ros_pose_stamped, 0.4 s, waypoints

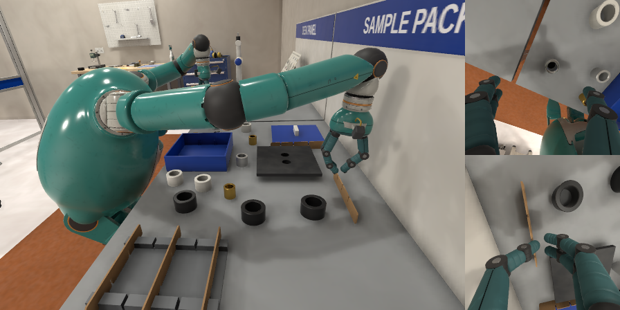R 561 -501 942, -9 5 -99, -87 47 10, 6, tips 0 -13 143, 12 11 145, -12 11 145. L 389 205 990, 0 0 -100, 0 -100 0, 126, tips 0 75 145, 12 -74 147, -12 -74 147. Base. Camera 160 -936 1247, 26 86 -43, 95 -31 -5
right_pose: {position: {x: 0.5614, y: -0.5015, z: 0.9420}, orientation: {x: 0.511, y: -0.858, z: -0.043, w: 0.028}}
right_gripper: {position: 0.0061}
right_thumb: {thumb_x: 0.0000, thumb_y: -0.0127, thumb_z: 0.1434}
right_index: {index_x: 0.0115, index_y: 0.0105, index_z: 0.1452}
right_middle: {middle_x: -0.0115, middle_y: 0.0105, middle_z: 0.1452}
left_pose: {position: {x: 0.3886, y: 0.2050, z: 0.9897}, orientation: {x: -1.000, y: 0.000, z: 0.000, w: 0.000}}
left_gripper: {position: 0.1261}
left_thumb: {thumb_x: 0.0000, thumb_y: 0.0751, thumb_z: 0.1454}
left_index: {index_x: 0.0115, index_y: -0.0741, index_z: 0.1465}
left_middle: {middle_x: -0.0115, middle_y: -0.0741, middle_z: 0.1465}
base: {forward: 0.0000, left: 0.0000, turn_left: 0.000}

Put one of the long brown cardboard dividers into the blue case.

right_pose: {position: {x: 0.5766, y: -0.5181, z: 0.9295}, orientation: {x: 0.533, y: -0.844, z: -0.042, w: 0.029}}
right_gripper: {position: 0.0135}
right_thumb: {thumb_x: 0.0000, thumb_y: -0.0161, thumb_z: 0.1448}
right_index: {index_x: 0.0115, index_y: 0.0150, index_z: 0.1465}
right_middle: {middle_x: -0.0115, middle_y: 0.0151, middle_z: 0.1465}
left_pose: {position: {x: 0.3886, y: 0.2052, z: 0.9894}, orientation: {x: -1.000, y: 0.000, z: 0.000, w: 0.000}}
base: {forward: -0.0001, left: 0.0002, turn_left: 0.000}
